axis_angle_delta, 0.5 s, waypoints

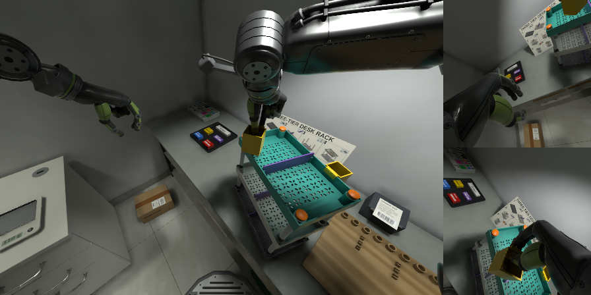R 440 -95 450, -3 -6 -100, 89 -46 0, 5, tips 15 35 124, 23 55 126, 7 56 125, -10 43 56, -22 41 51. L 452 271 437, 0 0 -100, -77 64 0, 26, tips 15 -26 124, 24 -67 125, 6 -67 125, -10 -41 66, -21 -39 59. Base. Head 0 43. Camera 106 2 687, 73 0 -68, 0 -100 0

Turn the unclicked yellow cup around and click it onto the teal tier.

right position: 1.2 -3.6 0.0; rotation: 0.02 -0.02 1.00 21.2; gripper: 0.0; thumb: 0.2 1.6 -0.6; index: -0.1 -0.9 -0.3; middle: -0.1 -0.7 -0.3; ring: 0.0 0.0 0.0; little: 0.0 0.0 0.0
left position: 0.0 0.0 0.0; rotation: -0.06 0.23 0.97 0.6; gripper: 2.7; thumb: 0.1 0.0 0.0; index: 0.0 0.0 0.0; middle: 0.0 0.0 0.0; ring: 0.0 0.0 -0.1; little: 0.1 0.0 -0.1
base: 0.0 0.0 0.1
head: 0.1 0.0
